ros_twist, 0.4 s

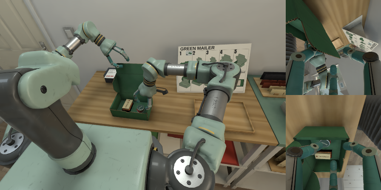R 471 -23 915, 1 24 -97, -85 51 12, 54, tips 0 -36 146, 29 17 146, -31 18 146. L 618 101 1092, -2 -69 -72, 100 -3 0, 54, tips 0 35 147, 30 -17 147, -31 -18 147. Base. Camera -69 -185 1506, 70 21 -69, 19 -98 -11

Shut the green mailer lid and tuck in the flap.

right_twist: {linear: {x: 0.008, y: 0.004, z: -0.065}, angular: {x: 0.00, y: 0.00, z: 0.00}}
right_gripper: {position: 0.061}
right_thumb: {thumb_x: 0.000, thumb_y: 0.000, thumb_z: 0.000}
right_index: {index_x: 0.000, index_y: 0.000, index_z: 0.000}
right_middle: {middle_x: 0.000, middle_y: 0.000, middle_z: 0.000}
left_twist: {linear: {x: -0.017, y: -0.058, z: -0.055}, angular: {x: 0.00, y: 0.00, z: 0.00}}
left_gripper: {position: 0.030}
left_thumb: {thumb_x: 0.000, thumb_y: -0.023, thumb_z: -0.004}
left_index: {index_x: -0.018, index_y: 0.010, index_z: -0.006}
left_middle: {middle_x: 0.021, middle_y: 0.012, middle_z: -0.005}
cmd_vel: {linear: {x: 0.000, y: 0.000}, angular: {z: 0.000}}
